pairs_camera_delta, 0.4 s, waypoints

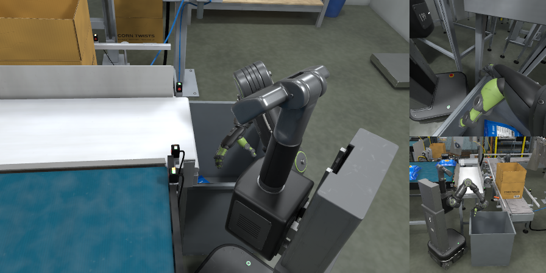R 116 90 1245, 29 93 22, -92 33 -20, 83, tips 16 -17 107, 25 116 100, 7 117 105, -11 117 100, -33 111 80. Camera 1570, 8 -72 -69

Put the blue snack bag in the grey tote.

done
